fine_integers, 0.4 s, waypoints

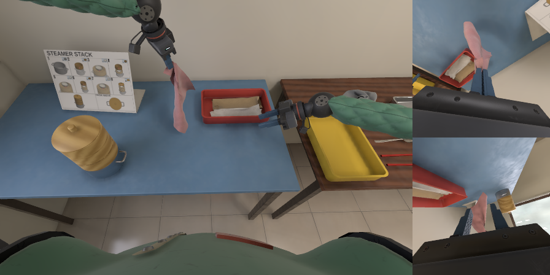R 606 -224 187, 11 84 -53, -98 19 11, 41. L 727 134 359, 21 -13 -97, 81 58 10, 2. Base. Head 0 55. Camera 135 -2 752, 57 0 -82, 0 -100 0
60609,-22368,18691,-13946,18019,8888,4084,72682,13430,35865,13304,25707,-210,171,0,0,0,20,9588

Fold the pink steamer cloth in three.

57870,-20675,19162,-15103,15324,9709,4484,68550,10093,39218,16200,24908,-149,0,4,-1,2,27,9588
